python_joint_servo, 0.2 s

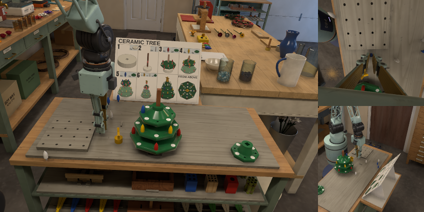R joints 26 14 135 0 31 -106, 465 -209 53, 0 0 -100, 99 -17 0, 13. Torso joints 5. Camera -282 -390 613, 85 -3 -52, 0 -100 6
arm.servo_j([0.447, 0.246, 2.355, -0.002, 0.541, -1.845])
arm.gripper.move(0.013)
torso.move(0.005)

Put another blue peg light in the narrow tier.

arm.servo_j([0.456, 0.213, 2.334, -0.002, 0.595, -1.836])
arm.gripper.move(0.009)
